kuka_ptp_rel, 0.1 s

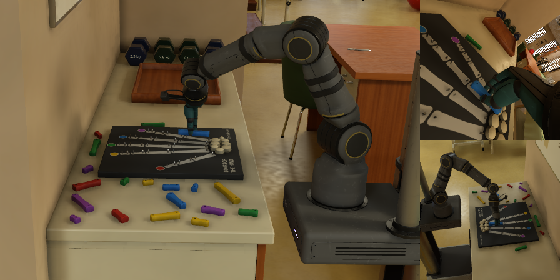R joints -20 21 -49 106 -25 49 85, 417 -247 54, -2 1 -100, -8 -100 0, 10, tips 14 27 104, 19 49 105, 4 49 105. Torso joints 512. Base. Camera 466 1422 658, -6 -93 -35, -100 5 4

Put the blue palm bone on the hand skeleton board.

PTP_REL {A1 -0.01, A2 0.08, A3 -0.02, A4 0.27, A5 -0.03, A6 -0.30, A7 0.14}
GRIP(0.0)
